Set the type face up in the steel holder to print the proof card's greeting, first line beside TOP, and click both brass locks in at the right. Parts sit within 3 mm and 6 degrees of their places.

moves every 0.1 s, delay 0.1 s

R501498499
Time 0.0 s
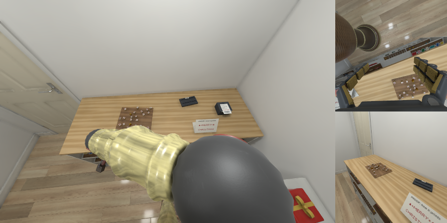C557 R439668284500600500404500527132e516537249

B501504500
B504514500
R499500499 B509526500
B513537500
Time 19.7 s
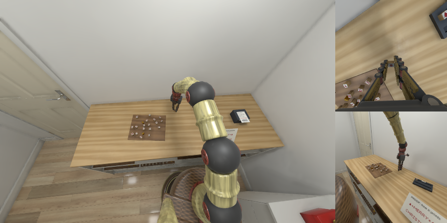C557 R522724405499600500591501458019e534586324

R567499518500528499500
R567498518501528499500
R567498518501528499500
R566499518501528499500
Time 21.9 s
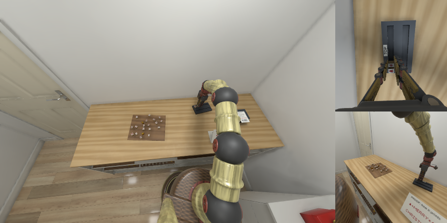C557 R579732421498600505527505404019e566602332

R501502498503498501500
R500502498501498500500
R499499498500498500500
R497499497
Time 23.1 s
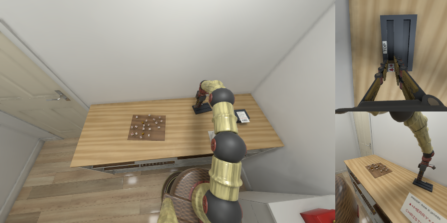C557 R576734421500600500527500404019e564605333

hold
R500499498500500500514
R500499498500500500509
hold
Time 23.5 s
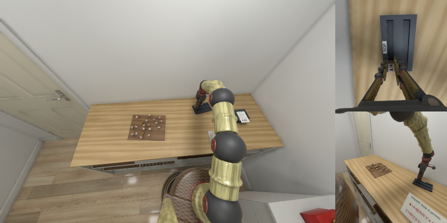C557 R576734421500600500527500404019e564605334

hold
hold
hold
R501498499
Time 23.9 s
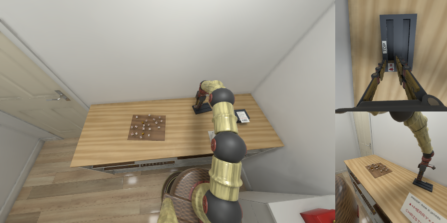C557 R576734421500600500527500404030e564605333

hold
hold
R500496499
R500494499
R500490498
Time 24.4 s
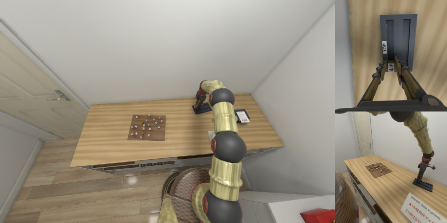C557 R576734421500600500527500404028e564605333

R499487498
R492484497500501500500
R482485494500502500500
R467489491500504500500
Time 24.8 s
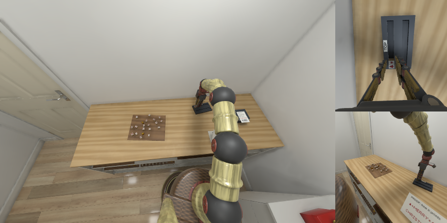C557 R574730421500600500526500404028e563602332

R454493488500506500500
R444496486500507500500
R439497484499508500500
R437498484499508500500
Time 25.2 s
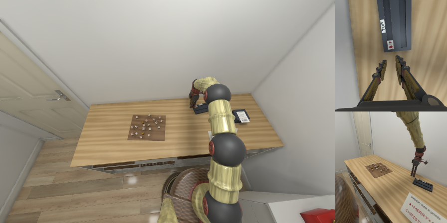C557 R556727417500600501519501402028e553595330

R437498485500508501500
R437499484500508501500
R437498484500508501500
R437497484500508501500
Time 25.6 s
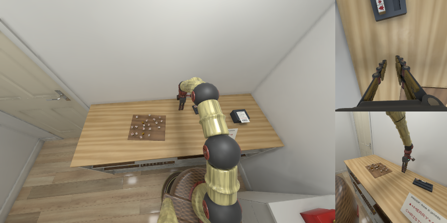C557 R529727410500600500506500400028e539592328

R437497484500508501500
R437498484500508501500
R437498484500507501500
R437498485500507500500
